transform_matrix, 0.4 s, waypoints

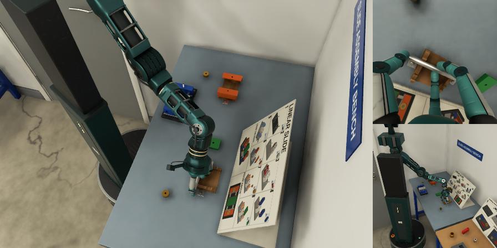R -6 -521 29, 0 0 -100, 89 46 0, 46, tips 0 -67 153, 12 7 155, -12 7 154. Base. Camera -325 -876 1128, 34 42 -84, 70 -71 -6
matrix: -0.455 0.890 0.003 -0.006 0.890 0.455 0.004 -0.521 0.002 0.004 -1.000 0.029; gripper: 0.046; thumb: 0.000 -0.067 0.153; index: 0.012 0.007 0.155; middle: -0.012 0.007 0.154
base: 0.000 0.000 0.000

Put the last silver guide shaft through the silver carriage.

matrix: -0.455 0.891 0.003 -0.005 0.891 0.455 0.003 -0.518 0.001 0.004 -1.000 0.034; gripper: 0.031; thumb: 0.000 -0.066 0.153; index: -0.003 -0.001 0.147; middle: 0.004 -0.002 0.146
